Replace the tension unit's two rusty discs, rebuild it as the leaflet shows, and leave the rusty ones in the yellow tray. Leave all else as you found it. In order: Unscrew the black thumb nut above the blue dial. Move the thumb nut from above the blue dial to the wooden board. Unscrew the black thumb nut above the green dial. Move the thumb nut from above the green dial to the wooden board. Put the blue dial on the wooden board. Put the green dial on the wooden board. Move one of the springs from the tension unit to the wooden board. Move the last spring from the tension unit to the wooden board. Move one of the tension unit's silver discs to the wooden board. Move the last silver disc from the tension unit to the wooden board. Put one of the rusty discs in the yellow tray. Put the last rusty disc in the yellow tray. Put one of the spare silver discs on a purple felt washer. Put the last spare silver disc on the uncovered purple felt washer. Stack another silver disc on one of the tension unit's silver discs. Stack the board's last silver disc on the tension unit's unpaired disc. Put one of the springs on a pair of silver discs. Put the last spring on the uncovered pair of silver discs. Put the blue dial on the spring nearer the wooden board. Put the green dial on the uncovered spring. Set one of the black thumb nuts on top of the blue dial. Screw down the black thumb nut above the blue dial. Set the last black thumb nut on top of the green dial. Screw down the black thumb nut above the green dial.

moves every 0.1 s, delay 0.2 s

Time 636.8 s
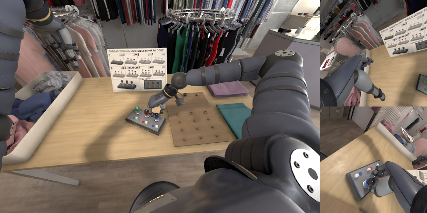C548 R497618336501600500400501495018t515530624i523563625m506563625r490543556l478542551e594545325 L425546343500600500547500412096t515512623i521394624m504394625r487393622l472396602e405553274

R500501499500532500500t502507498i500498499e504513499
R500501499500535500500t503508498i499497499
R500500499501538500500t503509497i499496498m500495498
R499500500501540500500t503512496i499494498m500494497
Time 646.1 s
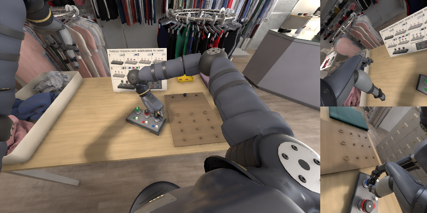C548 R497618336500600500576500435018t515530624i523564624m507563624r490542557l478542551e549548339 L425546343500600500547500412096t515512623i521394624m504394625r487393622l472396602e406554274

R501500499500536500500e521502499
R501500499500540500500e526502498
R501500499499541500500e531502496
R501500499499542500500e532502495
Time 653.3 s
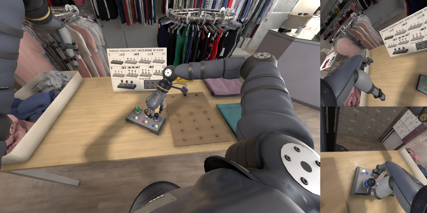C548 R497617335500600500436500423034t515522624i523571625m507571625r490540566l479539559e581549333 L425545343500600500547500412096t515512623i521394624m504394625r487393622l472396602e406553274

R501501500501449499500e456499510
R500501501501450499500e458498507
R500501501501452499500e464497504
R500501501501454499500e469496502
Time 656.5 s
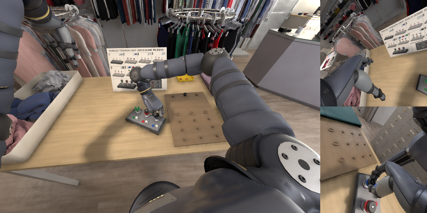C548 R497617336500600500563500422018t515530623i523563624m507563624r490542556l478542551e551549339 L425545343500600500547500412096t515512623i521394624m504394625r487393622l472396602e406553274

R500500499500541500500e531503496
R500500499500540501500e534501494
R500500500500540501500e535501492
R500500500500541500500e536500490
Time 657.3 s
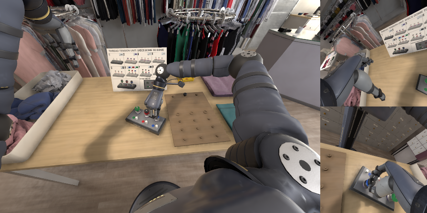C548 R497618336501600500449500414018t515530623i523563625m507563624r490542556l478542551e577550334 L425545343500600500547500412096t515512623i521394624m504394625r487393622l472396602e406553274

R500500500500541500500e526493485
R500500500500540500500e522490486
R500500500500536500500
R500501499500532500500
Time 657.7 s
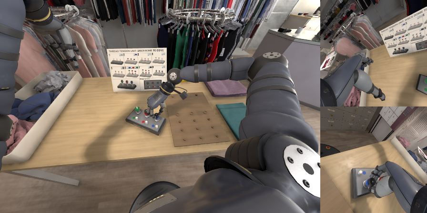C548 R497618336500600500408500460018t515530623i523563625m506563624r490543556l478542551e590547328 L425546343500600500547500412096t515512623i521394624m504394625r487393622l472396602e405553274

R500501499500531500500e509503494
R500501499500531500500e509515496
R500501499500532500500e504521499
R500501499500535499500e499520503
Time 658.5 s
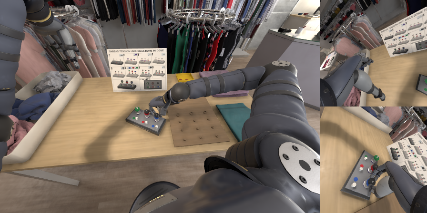C548 R497619335500600500419500559017t515531623i523563625m506563624r490543556l478542551e596553325 L425546343500600500547500412096t515512623i521394624m504394625r487393622l472396602e405554274

R500500500500542499500t502512497i499492498m500494499e456501521
R500500500500542499500e455500520
R500501500500542499500e453499517
R501502500500542498500e454502514
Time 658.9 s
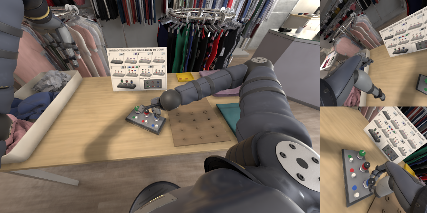C548 R496617335499600500469500595016t516532623i523563625m506563624r489543555l478542551e582553333 L425545343500600500547500412096t515512623i521394624m504394625r487393622l472396602e406553274

R501502499499541498500t502510497i499494498m500496498
R500501500499539499500t501508498m500496499
R500501500499537499500t501507498i500497499m500497499e462471503 Le500501500
R500501499499530499500i500497500e467458501
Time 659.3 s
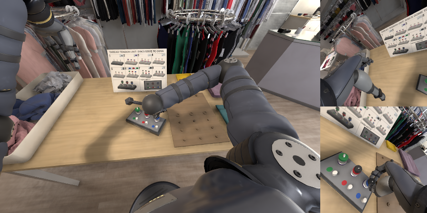C548 R497620336499600500531500595013t515533623i523561624m506561624r489543555l478542551e563557339 L425547343500600500547500412096t515512623i521394624m504394625r487393622l472396602e405554274

R500500499500522499500t503506499i500498500e479477499
R500501499499513499500t504505499m500498500e488491499
R501501500t504503500i499498500m500498500
Rt504501500i500499500m500499500r500500501
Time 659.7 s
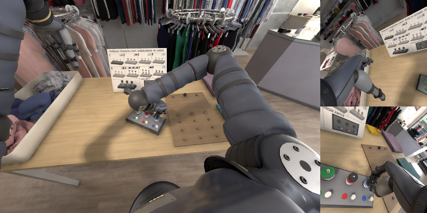C548 R497619336499600501569500572013t513533623i524561625m506562624r489543555l478542551e551546339 L425546344500600500547500412096t515512623i521394624m504394625r487393622l472396602e406553274

Rt503501500r500499503l500499501
Rt502500500i500501500m500501501r501499504l500499503
R500501500500503500500t502499500m500502501r501498504
R500501499500507500500r500499503l501499503e495496500
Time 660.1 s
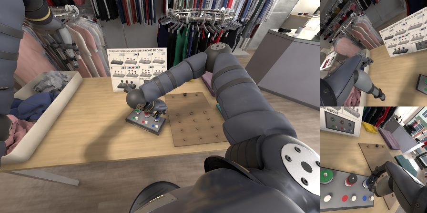C548 R497618336500600500572500569014t514532624i524561625m506561624r489543557l478541551e550544339 L425545343500600500547500412096t515512623i521394624m504394625r487393622l472396602e405553274

R500501499499509499500r500499503l501499503e492493499
R500501500499509499500t501501500i500499500m500501501e493494499
R501500500500506500500t500503500i500498500m500500501e497496499
Rt500504499
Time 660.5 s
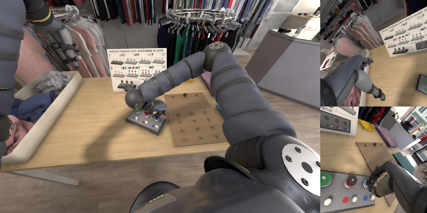C548 R497618335500600500578500563017t516530624i524562625m506562624r490541561l479540556e548543339 L425546343500600500547500412096t515512623i521394624m504394625r487393622l472396602e405553274

Rt500502499r500500499l500500499
hold
Rt500502500r499500500l499500500
R500501499r500500501l500500501
Rt500502500r500500502
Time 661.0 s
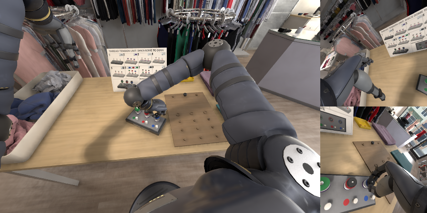C548 R497618335500600500581500559016t516530624i524561625m506561625r490541562l479540556e547541338 L425545343500600500547500412096t515512623i521394624m504394625r487393622l472396602e405553274

Rl500500501
Rl500500501
Rt499501500i499500500r500500501
R500500500
Rl500500501e499494499
R500499500i501500500
Re498491498
R501499500
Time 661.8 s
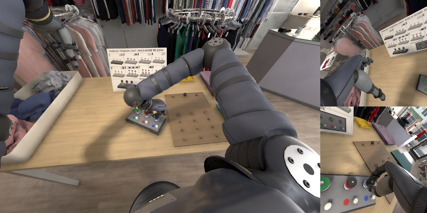C548 R497618336500600500581500559017t515530625i523561625m506561625r490541564l479540558e547540338 L425545343500600500547500412096t515512623i521394624m504394625r487393622l472396602e405553273

hold
R500499500
hold
hold
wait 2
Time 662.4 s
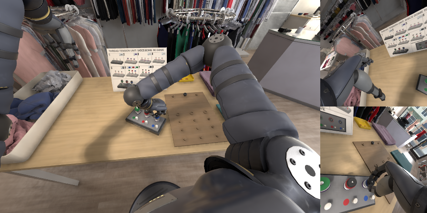C548 R497617336500600500581500559017t515529625i524561626m506562625r490541564l479540558e546538338 L425545343500600500547500412096t515512623i521394624m504394625r487393622l472396602e405553274

hold
hold
hold
Rt500501500r500500501
Rt500499500i500503500m501503500
Rt500497500i500506500m501506500r500500501l500500501
Rt500496500i500506500m500506500r500500501
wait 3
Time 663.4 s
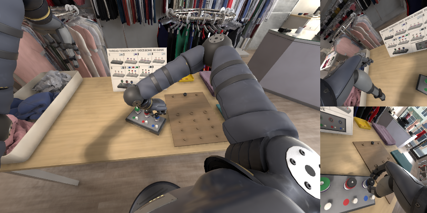C548 R497617336500600500581500559026t515526625i524567626m506568625r490541566l479540559e546538338 L425545343500600500547500412096t515512623i521394624m504394625r487393622l472396602e405553274

hold
Rt500497500i500503500m500503500
hold
hold
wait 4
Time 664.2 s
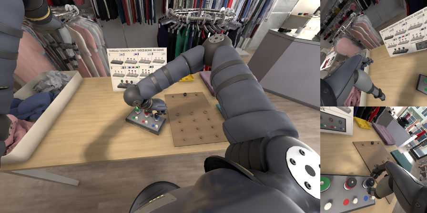C548 R497617336500600500581500559033t515523625i524571626m506571625r490541566l479540559e546538338 L425545343500600500547500412096t515512623i521394624m504394625r487393622l472396602e405553274

hold
R500497500
R500494500
R500491500
R501488501
R505486506
R510487512
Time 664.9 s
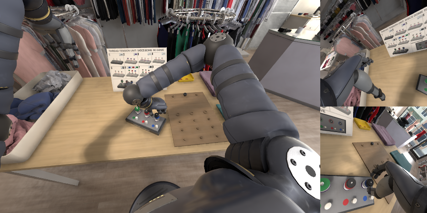C548 R497615336500600500581500559033t515523625i524571626m506571625r490541566l479540559e547537337 L425545343500600500547500412096t515512623i521394624m504394625r487393622l472396602e405553274

R518492519e523493498
R525497526e529496497
R530501531e534501496
R533502535e536504495
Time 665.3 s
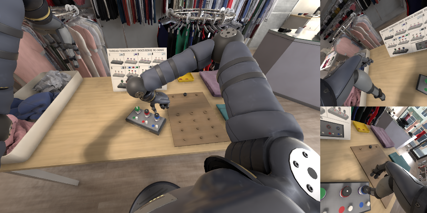C548 R501610341500600500581500559033t515523625i524571626m506571625r490541566l479540559e554534337 L425545343500600500547500412096t515512623i521394624m504394625r487393622l472396602e406553274

R534501537e535504494
R533501536e532504493
R527501530500495500500e527504492
R520501523500489500500e524503492
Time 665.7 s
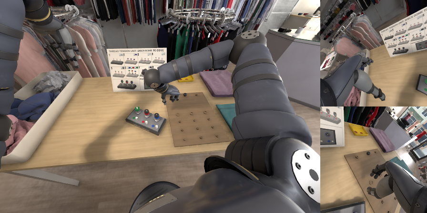C548 R515611356500600500581500559033t515523625i524571626m506571625r490541566l479540559e569535334 L425546343500600500547500412096t515512623i521394624m504394625r487393622l472396602e405553273

R516502518501485500500
R514503516501483500500i499501500e525510491
R513503516501482500500e526515491
R512504517501482500500e525516490
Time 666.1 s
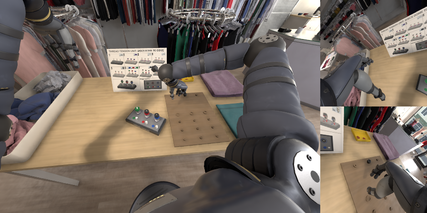C548 R525612367500600499572501570033t515523625i524571626m506571625r490541566l479540559e581537331 L425546343500600500547500412096t515512623i521394624m504394625r487393622l472396602e405553273

R513505517501483500500
R513504516500483500500
R513504515500482500500
R513506514501482500500t500499500m500501500
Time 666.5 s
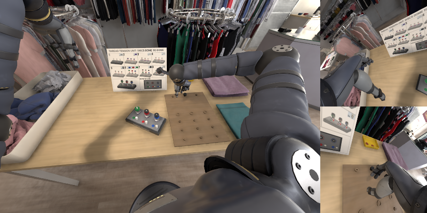C548 R531613375500600500550500586034t515522625i523572626m506571625r490541566l479540559e592542326 L425545343500600500547500412096t515512623i521394624m504394625r487393622l472396602e405553274

R513505515501483500500
R513504516500483500500
R513505515500483501500
R512506515500483501500
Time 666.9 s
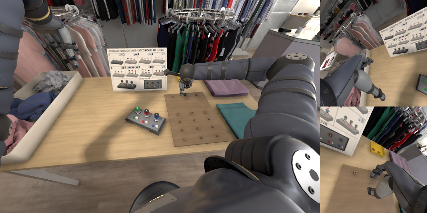C548 R537615382500600500525500597035t515522625i523572626m506572625r490541566l479540559e600546321 L425545343500600500547500412096t515512623i521394624m504394625r487393622l472396602e405553274

R511505515500483500500
R511504514500484500500
R511504512501486500500
R509504509501488500500
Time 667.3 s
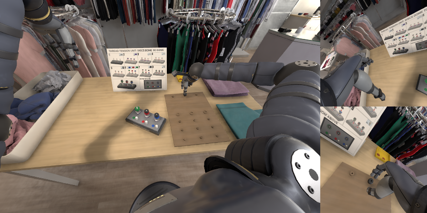C548 R542617389500600499499501600035t515522625i523572626m506572625r490541566l479540559e605549317 L425545343500600500547500412096t515512623i521394624m504394625r487393622l472396602e405553274

R506505505500490500500
R504505504500492500500
R504508504
R504511503
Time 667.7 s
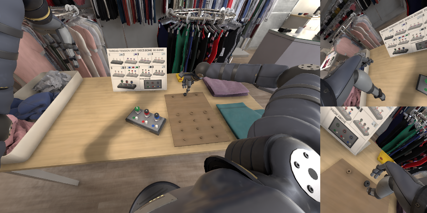C548 R546620393500600500480500598035t515522625i523572626m506572625r490541566l479540559e607551315 L425545343500600500547500412096t515512623i521394624m504394625r487393622l472396602e405553274

R502512501
R501511501
R500510500
R500507500
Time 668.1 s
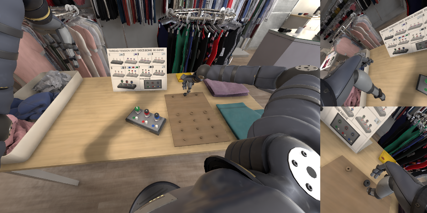C548 R548624394500600500476500597035t515522625i523572626m506572625r490541566l479540559e607552315 L425545343500600500547500412096t515512623i521394624m504394625r487393622l472396602e405553273

hold
R500501500
hold
hold
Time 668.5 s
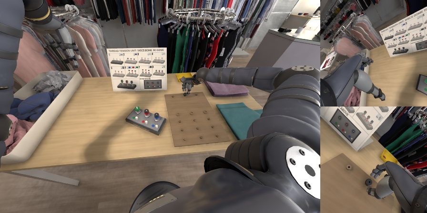C548 R548627394500600500476500597035t515522625i523572626m506572625r490541566l479540559e607552316 L425545343500600500547500412096t515512623i521394624m504394625r487393622l472396602e405553273

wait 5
R499502500
R499504500m500499500
R500505500
R500505500t500501500i500499500
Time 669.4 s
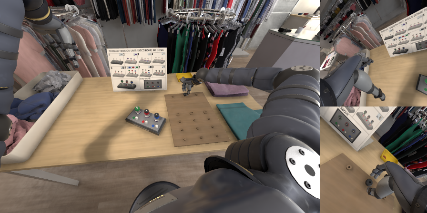C548 R547628394500600500476500597035t515522625i523572626m506572625r490541566l479540559e606552316 L425545343500600500547500412096t515512623i521394624m504394625r487393622l472396602e405553274

R500506499
R500506500
R500506500
R499505500
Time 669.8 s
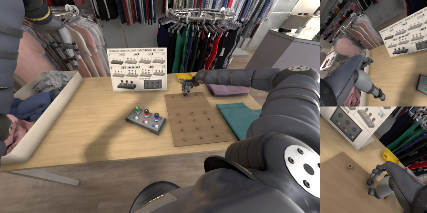C548 R547631394500600500476500597034t515522625i523571626m506571625r490541566l479540559e606553317 L425545343500600500547500412096t515512623i521394624m504394625r487393622l472396602e405553274

hold
R500501499
Rt500504500i501496500m500496500
Rt500505499i500498499m500498499
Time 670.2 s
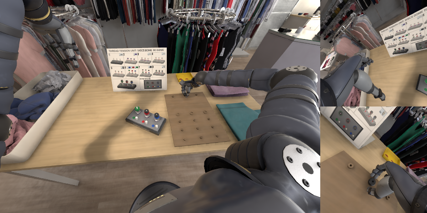C548 R547632394500600500476500597033t515523625i523571626m506571625r490541566l479540559e605553317 L425545343500600500547500412096t515512623i521394624m504394625r487393622l472396602e405553273

Rt500503500i500497500m500497500
Rt500505499i500498500m500498500
Rt500502500m500498500
hold
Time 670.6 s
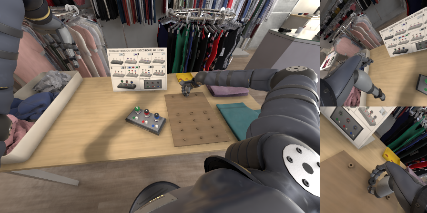C548 R547632394500600500476500597026t515527624i523568625m506568625r490541566l479540559e605553317 L425545343500600500547500412096t515512623i521394624m504394625r487393622l472396602e405553274

Rt501506499i500497499m500497499r500500499l500500499
Rt500501500i500499500m500499500r500499500l500499500
Rt500505499i499497500m500498500r500500499l500500499
Rt501510498i499494499m500496499r500500497l500500497
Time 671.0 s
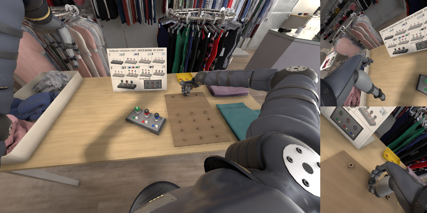C548 R547632394500600500476500597020t515530624i524566625m506566625r490541565l479540559e605553317 L425545343500600500547500412096t515512623i521394624m504394625r487393622l472396602e405553274

Rt501512496i499493498m500494498
Rr500500497
Rt501512497i499492498m500493498r500500497l501501498
Rt501512497l501501498
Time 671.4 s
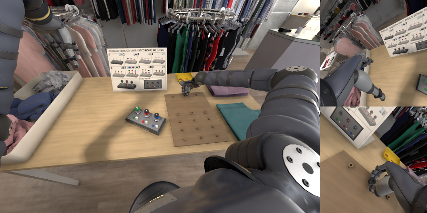C548 R547632394500600500476500597018t515532624i524565625m506565625r490540563l479539556e605553317 L425545343500600500547500412096t515512623i521394624m504394625r487393622l472396602e405553274

Rr500501497l500501498
hold
Rt501511497i499494498m500496498r500501497l500500498
R500499500t501509498i499495499l500501498
R500498500t501508498m500497499r500501498
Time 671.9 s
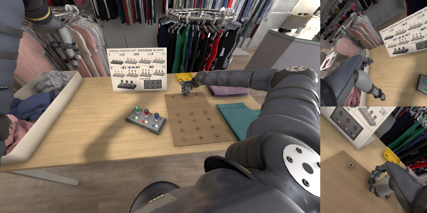C548 R547632394500600500476500597018t515531624i524564625m506564625r490541559l479541554e605553317 L425545343500600500547500412096t515512623i521394624m504394625r487393622l472396602e405553274

R499496500l500501499
R499494500i499496499r500501499
R500493500t500507498
R500493500i500496499m500497499
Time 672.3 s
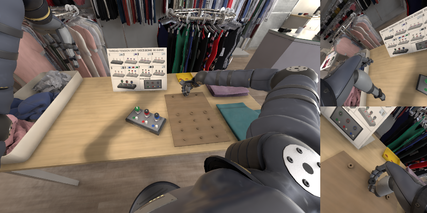C548 R547632394500600500476500597019t515531624i524564626m506564625r490542557l479542552e605553317 L425545343500600500547500412096t515512623i521394624m504394625r487393622l472396602e405553274

R500495500t500506498
R501497500
Rt501507498
R500500500t501509498i499495499
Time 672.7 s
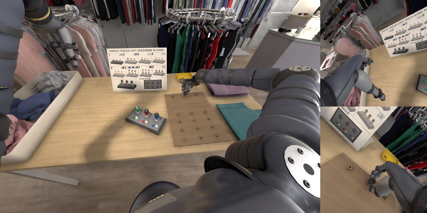C548 R547629394500600500476500597019t515531624i524564626m506564625r490543556l479542551e606553317 L425545343500600500547500412096t515512623i521394624m504394625r487393622l472396602e405553274

Rt501510498m500496499
Ri499495498m500496498
Rt501508498
Rt501507499i499496499m500497499
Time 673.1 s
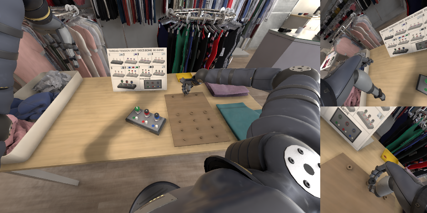C548 R547629395500600500476500597018t515531624i524564626m506564625r490543556l479542551e606553316 L425545343500600500547500412096t515512623i521394624m504394625r487393622l472396602e405553274

Rt501507498
Rt501508498m500497499
Rt501506498
R500498500t501505499i499496499m500497499
